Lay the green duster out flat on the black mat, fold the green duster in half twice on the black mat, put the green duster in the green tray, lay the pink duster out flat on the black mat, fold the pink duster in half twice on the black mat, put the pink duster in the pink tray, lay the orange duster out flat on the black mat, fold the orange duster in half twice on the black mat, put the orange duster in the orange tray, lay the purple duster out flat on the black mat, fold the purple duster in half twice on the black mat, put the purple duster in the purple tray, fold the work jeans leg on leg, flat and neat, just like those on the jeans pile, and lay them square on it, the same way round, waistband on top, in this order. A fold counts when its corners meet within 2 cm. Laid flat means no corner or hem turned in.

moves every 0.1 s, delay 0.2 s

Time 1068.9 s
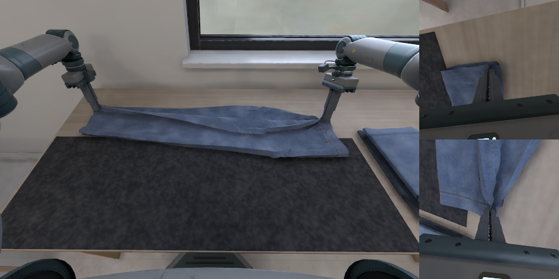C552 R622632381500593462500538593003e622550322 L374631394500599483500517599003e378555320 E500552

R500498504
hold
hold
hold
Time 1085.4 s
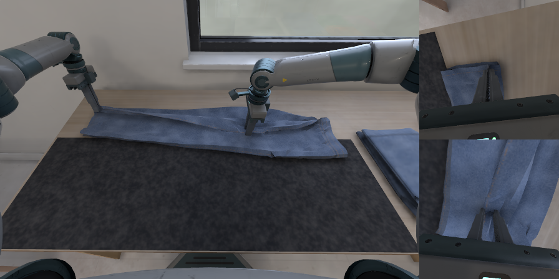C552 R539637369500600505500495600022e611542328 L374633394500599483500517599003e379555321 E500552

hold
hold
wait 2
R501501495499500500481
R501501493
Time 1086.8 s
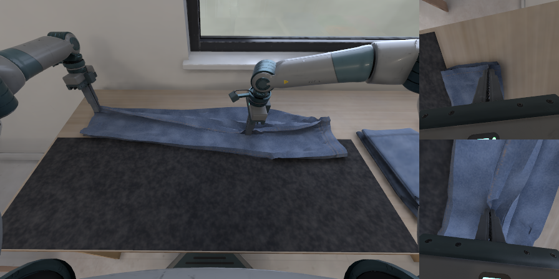C552 R539637367499600505500495600003e612541328 L374633394501599483500517599003e379555321 E500552

R502472507496500500500
R501473507496500500500
R501478505
R501486503
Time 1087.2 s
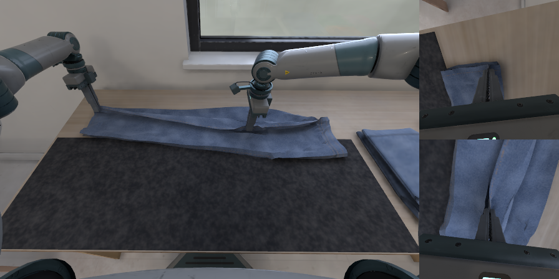C552 R539630369499600501500499600003e612538328 L374633394501599483500517599003e379555321 E500552

hold
hold
hold
hold
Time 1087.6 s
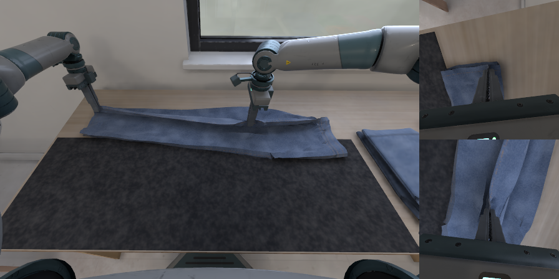C552 R539627370499600500500500600003e611537328 L374633394501599483500517599003e379555320 E500552

R501495503499500500500
R501491507497500500500
R501486513496500500500
R501484518495500500500
R502484522495500500500
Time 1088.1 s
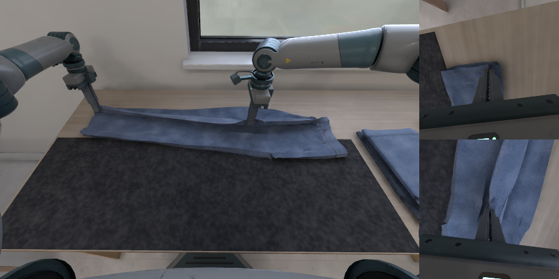C552 R539626372499600498500502600003e610536328 L374633394500599483500517599003e379555321 E500552

R502487524494501500500
R501492525494500500500
R500498526494500499500
R500503526494500499500
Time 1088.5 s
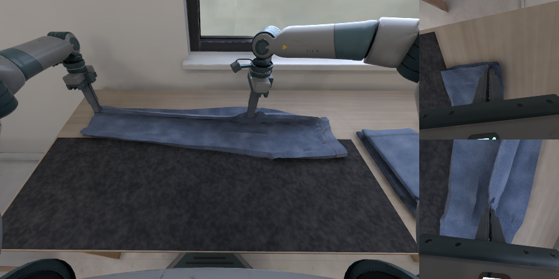C552 R540621379499600492500508600003e605537331 L374633394500599483500517599003e379555320 E500552

R501507526494500500500
R502509526494500500500
R501510526494500500500
R501514524495500500500
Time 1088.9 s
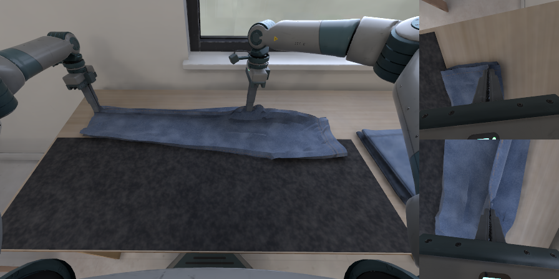C552 R540622387500599485500515599003e596540335 L374633394500599483500517599003e379555320 E500552

R501516523496500500500
R502519521497500500500
R502520519497500499500
R502518514
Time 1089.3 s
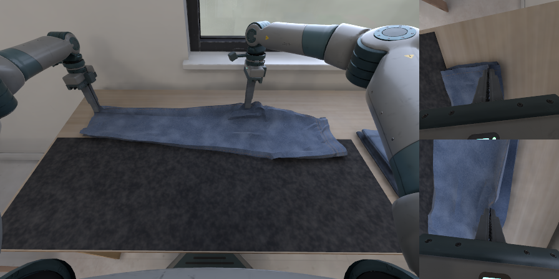C552 R540627395499598478500522598003e585547338 L374633394500599483500517599003e379555320 E500552

R502514509499500499500
hold
R501504502500500500500
R501501500
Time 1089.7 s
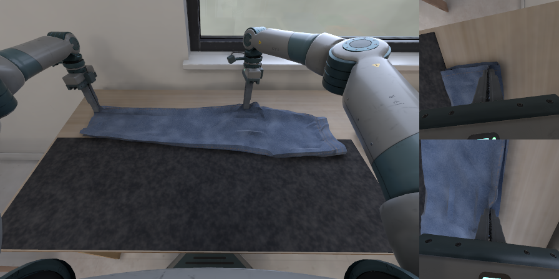C552 R540633400500597475500525597003e578551340 L374633394500599483500517599003e379555320 E500552

hold
hold
R501503500 L501502499502500501500
R501506500 L501504500503500501500
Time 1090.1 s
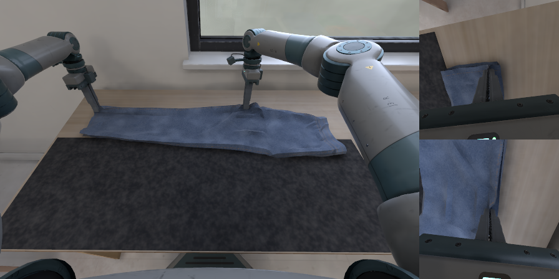C552 R540634400500597475500525597003e577552340 L374633394500599483499517599003e379555320 E500552

R501506500 L501504500503500500500
hold
hold
hold
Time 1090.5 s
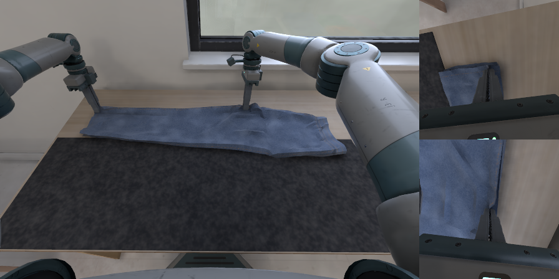C552 R540635401500597475500525597003e576553340 L374634395500599485499515599003e377555319 E500552

hold
hold
hold
L502498498
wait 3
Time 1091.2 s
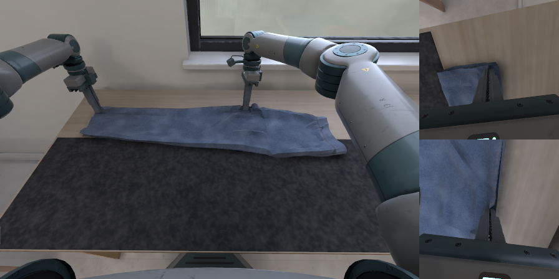C552 R540636401500597475500525597003e576553340 L374635395500599486500514599003e377555319 E500552

R500499501500500500514 L502498500500500500513
R500499502500500500513 L502498501
hold
R501499500
hold
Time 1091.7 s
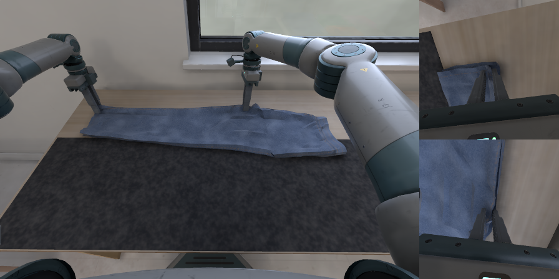C552 R540636401500597475500525597016e575554340 L374634395501599486500514599016e377556319 E500552

hold
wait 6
R502499497
hold
hold
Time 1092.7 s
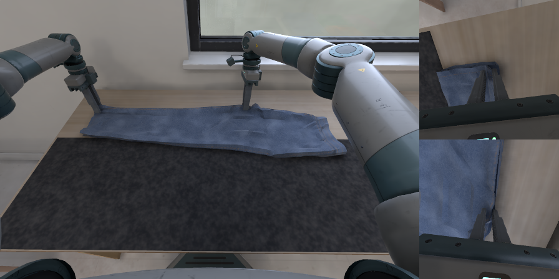C552 R540635402500597475500525597016e575554340 L374634395501599486500514599016e378556319 E500552

hold
hold
R500499503505500500500 L500498504503500501500
R500497508509500500500 L500497510506500501500
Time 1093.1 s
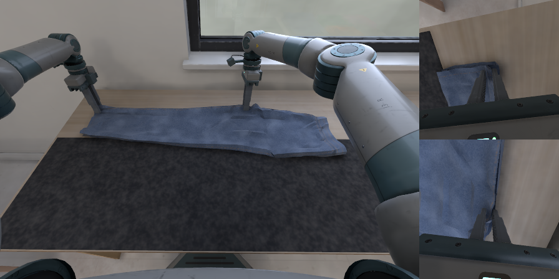C552 R540635401500597475500525597016e575554340 L374634395501599486500514599016e378556319 E500552

R500491513513500500500 L500495515509500500500
R501482514514500501500e517481497 L501492516509500500500e501501500
R504471511511500501500 L501484514507500500500
R508463507508500501500 L501475511
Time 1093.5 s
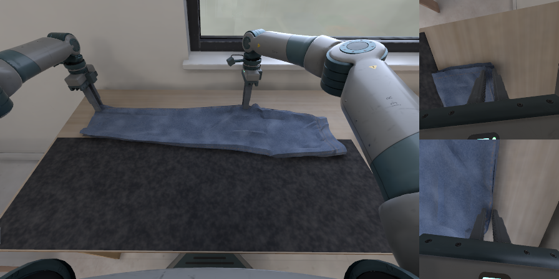C552 R540634405500599486500514599016e581550339 L374634399500600493500507600016e376555318 E500552

R514459500505500500500 L501468506e506485505
R518457495504500500500 L502465501502500500500
R523459490 L502466497
R527462487502500500500 L502467493
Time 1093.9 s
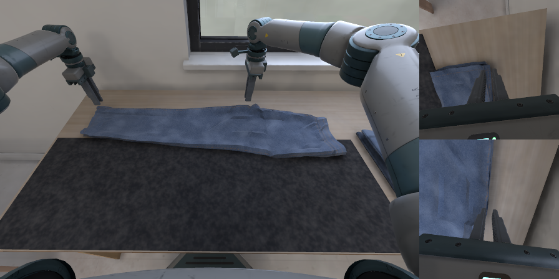C552 R543622407500600494500506600016e588541337 L374625402500600497500503600016e376551319 E500552

R530468484 L503470491501500500500
R533472482501500500500e533481485 L503473489
R535476479501500500500 L504475488501500500500
R537478477 L505476487
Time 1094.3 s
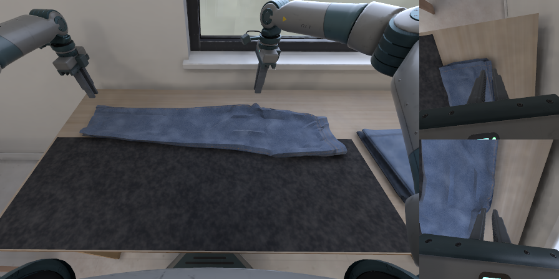C552 R552611403500600496500504600016e599534333 L375616401500600498499502600016e373546316 E500552

R538482476501500500500 L505478485501500500500
R538484476501500501500 L506479485
R537488474501500501500 L505480484
R537490473501500500500 L505481483
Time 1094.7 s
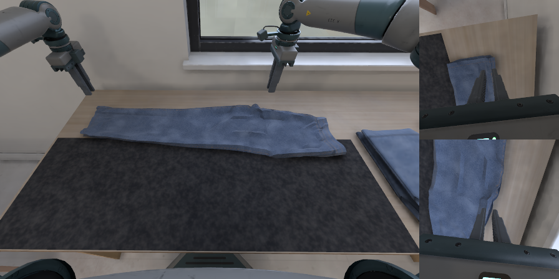C552 R563606396500600498500502600016e612530326 L376610397500600499500501600016e368543311 E500552

R537492472501500500500 L504482483
R536493472 L503483483501500500500
R531495476 L503487485
R523497480500500500500 L502490488
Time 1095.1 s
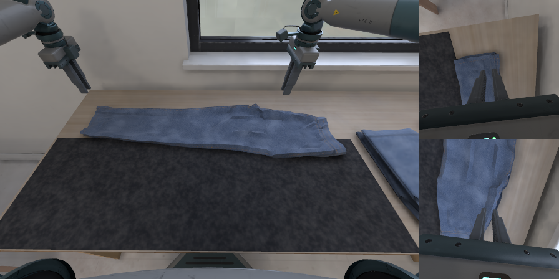C552 R575603388500600499500501600016e624529318 L377604392500600500500500600016e364541307 E500552

R514498487
hold
L500498498
hold
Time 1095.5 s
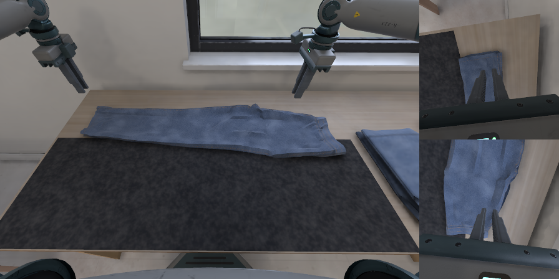C552 R581602384500600500500500600016e630529313 L377602389500600500500500600016e362540305 E500552

hold
hold
L500501498500496500530
L499503497500491500500
L496506495500485500500
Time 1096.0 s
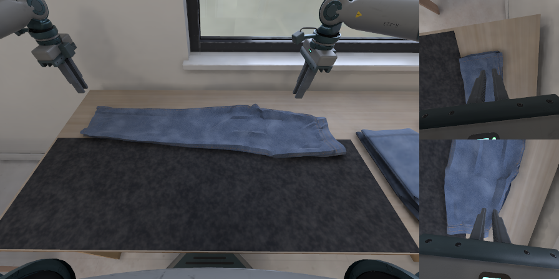C552 R581602383500600499500501600016e630529313 L377602389500600500499500600016e362540305 E500552

L494509493500480500500e497502496
Re497498502 L494511492500478500500
L494512492500477500500
L495512493500476500500
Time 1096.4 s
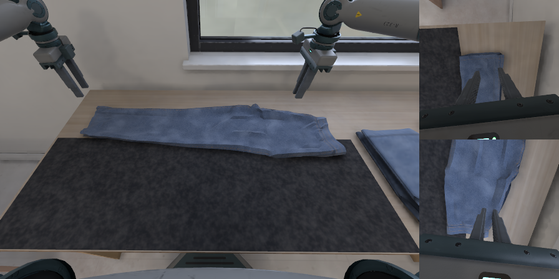C552 R581602383500600499500501600016e630529313 L376604388500600500483500599046e360541303 E500552

L495513493500476500500
L495513494500476500500
L495513495500476500500
L495513495500476500500
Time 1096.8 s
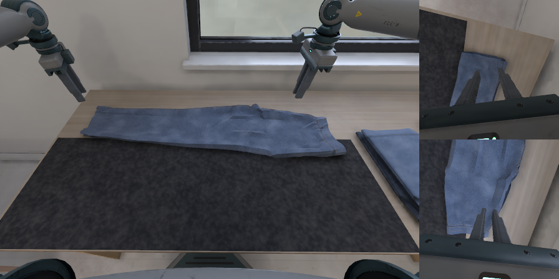C552 R581602383500600499500501600016e630528313 L374609386500600500458500591046e358542302 E500552

L496513495501476500500
L496513494501476500500
L497513494500476500500
L497514494500476500500
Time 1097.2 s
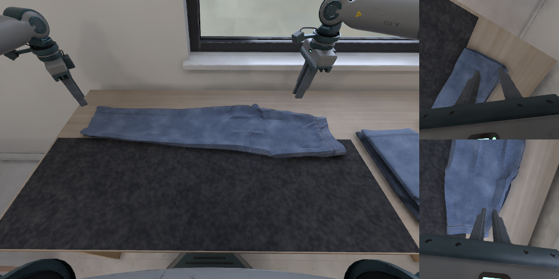C552 R581602383500600499500501600016e630528313 L373613385500600500436500577046e357545300 E500552

L497515495500476500500e500505500
L498515495500476499500
L498515495499476497500
L499515494499477496500
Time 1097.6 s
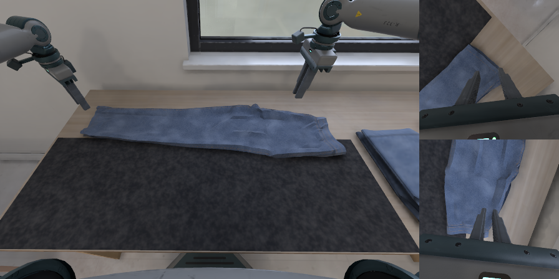C552 R581602383500600499500501600016e630528313 L371618383500600500418500557046e356546299 E500552

L500516494499477495500
L501516494499477494500
L501516495499477494500
L501516496499477494500
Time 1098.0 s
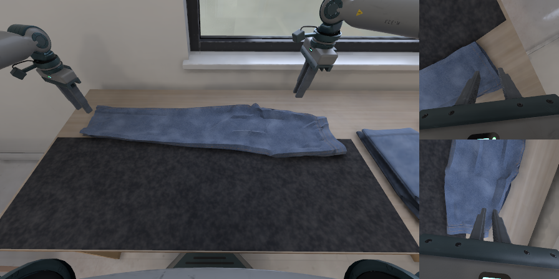C552 R581601383500600499500501600016e630528313 L371623381504600499406504535046e355548298 E500552

L501517495498477494500
L502515496499481495500e499507499
L502512497499485496500
L501507497
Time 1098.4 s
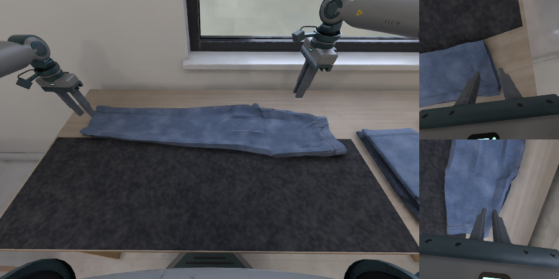C552 R581601383500600499500501600016e630528313 L371628380511599500401511510046e354552296 E500552

hold
hold
hold
hold
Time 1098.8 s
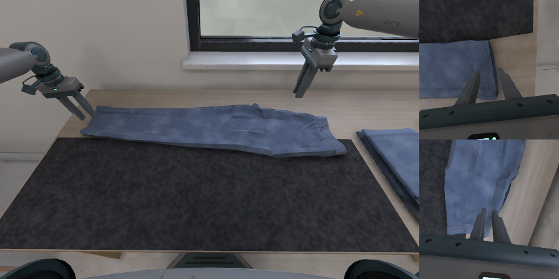C552 R581601383500600499500501600016e630528313 L372631380513599500401513500046e354552296 E500552

hold
hold
L500499500
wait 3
L502505499
L502513499500500501500
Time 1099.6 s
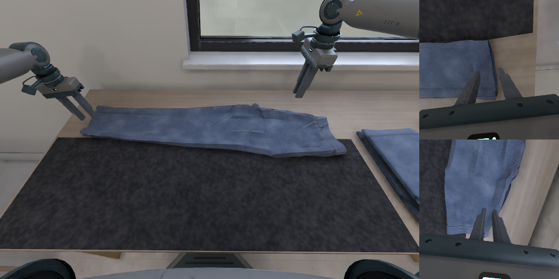C552 R581601383500600499500501600016e630528313 L371631380513599500401513500046e354552296 E500552

L502519499
L501520499
L501515499500500501500
hold
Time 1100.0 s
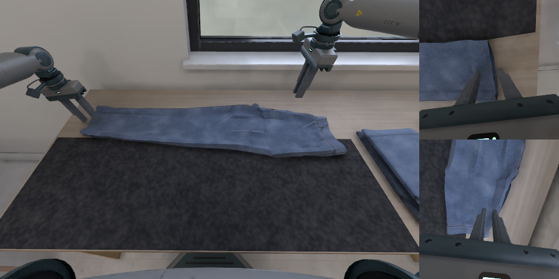C552 R581601383500600499500501600016e630528313 L372636380513599500401513500046e354554296 E500552

hold
hold
hold
L503501500500500499488
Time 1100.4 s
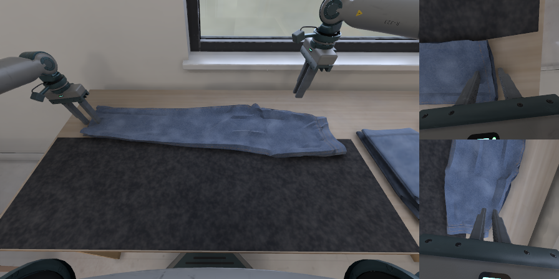C552 R581601383500600499500501600016e630528313 L372638380512599500401512500046e354555297 E500552

L505501500500500498500
hold
hold
hold
hold
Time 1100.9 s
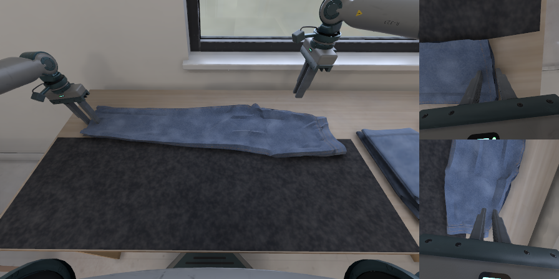C552 R581601383500600499500501600016e630528313 L372638380513599500401513500034e355555297 E500552

hold
L506501499500500497490
L508501500500500496490
L508501499500500496492
L505501499
L503501499
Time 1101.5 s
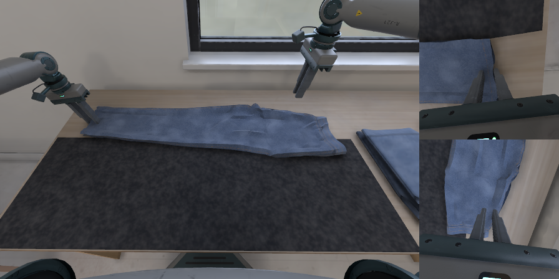C552 R581602383500600499500501600016e630528313 L374638380515599500401515500024e355556297 E500552

hold
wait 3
L504501499500500497490
L506501499500500496500
L505502498500500496500
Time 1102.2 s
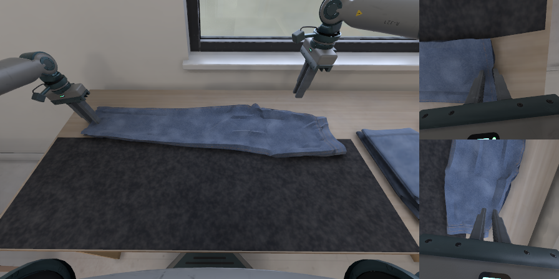C552 R581601383500600499500501600016e630528313 L374638381516599500401516500021e355556297 E500552

hold
hold
L502501499
hold
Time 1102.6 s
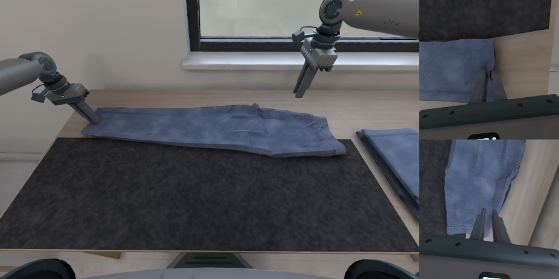C552 R581601383500600499500501600016e630528313 L375638380520598500402520500012e354557297 E500552

hold
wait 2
L502501498500500499494
L503501498500500498494
L503502498
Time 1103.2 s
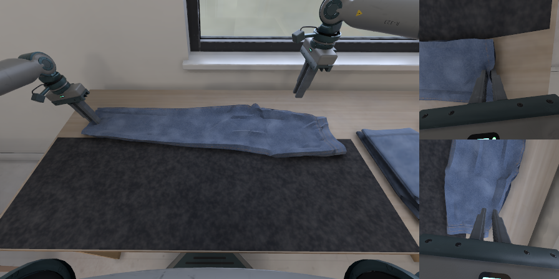C552 R581601383500600499500501600016e630528313 L376638381521598500402521500008e354557297 E500552

hold
hold
hold
L501502498500500500490
hold
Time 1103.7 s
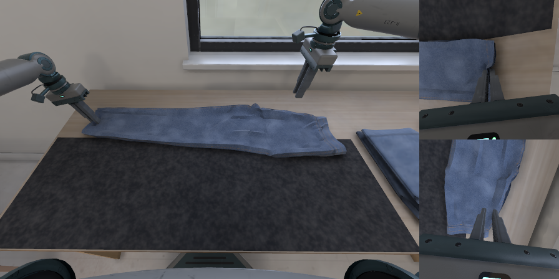C552 R581601383500600499500501600016e630528313 L376638380522597500403522500006e354557297 E500552

hold
L501501498
L502496498500500501500
L503489498500500502500
L504481498500500503500e501489503
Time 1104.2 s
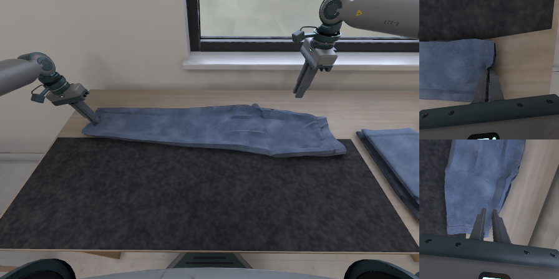C552 R581601383500600499500501600016e630528313 L376638380522598501402522500005e354557296 E500552

L505473499500500503500
L507469498500500504500
L508467497500500504500
L511467497500500505500
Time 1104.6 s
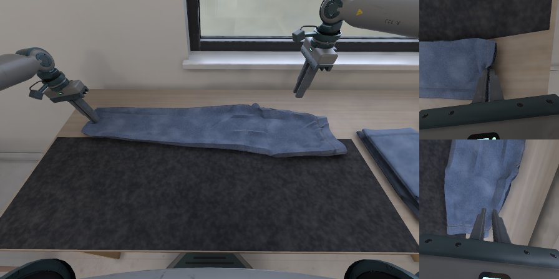C552 R581601383500600499500501600016e630527313 L377632380519598501402519500005e354552296 E500552

L512468498499500505500
L515469498499500505500
L516472498499500505500
L514476498500500505500
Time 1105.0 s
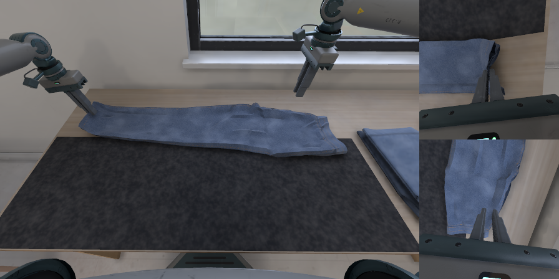C552 R581600383500600499500501600016e630527313 L380622380514599500401514500005e354548296 E500552

L511482497
L507488498
hold
hold
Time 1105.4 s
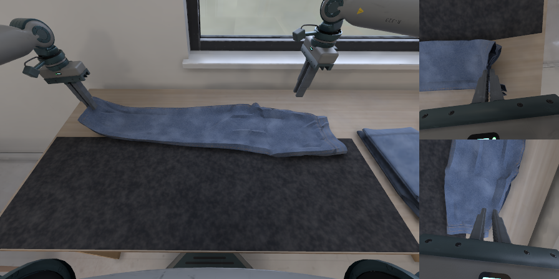C552 R581600383500600499500501600016e630527313 L384615379509600500400509499005e355545297 E500552

hold
hold
R504500498500498500530 L507492499500500501500
R507500497500495500500 L515485499500500503500
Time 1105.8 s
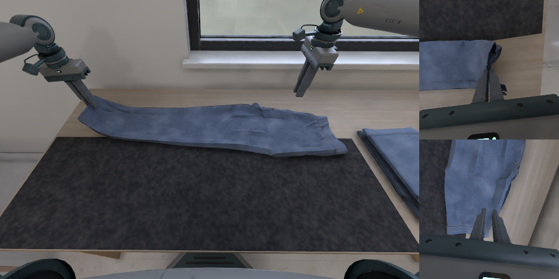C552 R581600383500600499500501600016e630527313 L385614379509600500400509500005e355545297 E500552

R510501495500492500500 L524475498500500504500
R513501493500489500500 L531468498500500505500
R515501493500487500500 L538464497500500505500
R516501493500486500500 L542464497500500505500
